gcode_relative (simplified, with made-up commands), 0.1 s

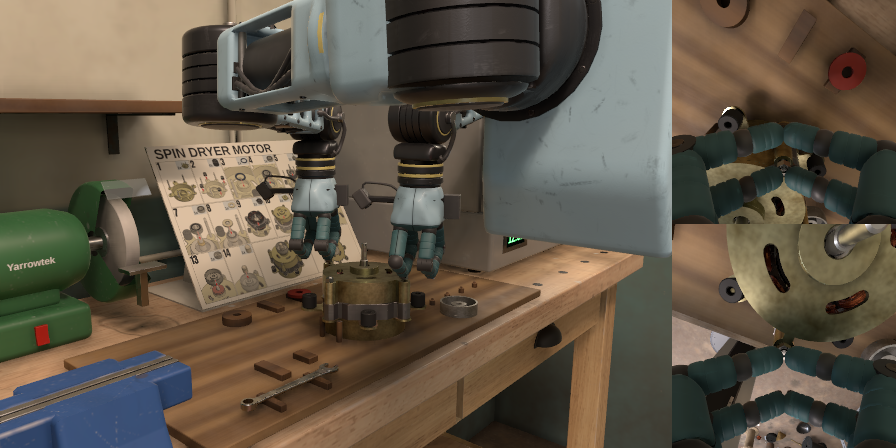R 315 -78 94, 1 0 -100, 40 -92 1, 0, tips 19 -8 109, 19 8 109, -19 6 108, -19 -5 108. L 490 -63 94, -1 0 -100, 53 -85 0, 0, tips 19 6 109, 19 -7 108, -19 -8 109, -19 8 109. Base. Camera -134 572 318, 67 -72 -18, -74 -68 0

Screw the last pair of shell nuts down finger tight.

T1 G91 G1 X0.3 Y4.1 Z-0.2 A0.0 B-0.3 C-12.4 S0.0
T2 G91 G1 X0.3 Y-3.9 Z-0.2 A0.0 B-0.1 C-12.4 S0.0
